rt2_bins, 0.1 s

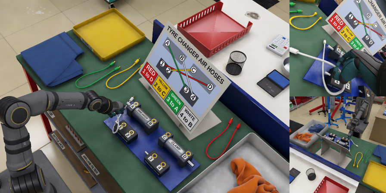R 509 98 79, 0 0 -100, 98 -19 0, 0, tips 15 30 91, 16 45 92, 6 38 53. Base. Camera 36 -594 1315, 41 45 -80, 77 -63 4

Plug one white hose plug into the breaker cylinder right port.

0 128 121 127 128 128 129 253 128 128 128 128 128 128 128 128 128 128 128 128
